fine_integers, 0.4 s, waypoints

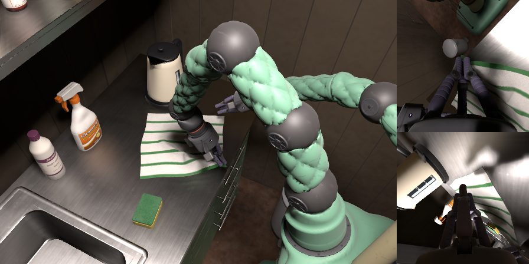R 379 545 973, -8 76 -65, 8 -64 -76, 15. L 154 445 979, 5 -54 -84, -90 34 -27, 4. Camera -424 252 1857, 58 28 -77, 44 -90 0
37903,54508,97255,-22706,-1351,475,1545,15409,44498,97917,14965,-23518,7306,389

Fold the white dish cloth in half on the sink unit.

37009,53210,94583,-23815,-4143,1544,3017,15430,44521,97895,14952,-23520,7307,99
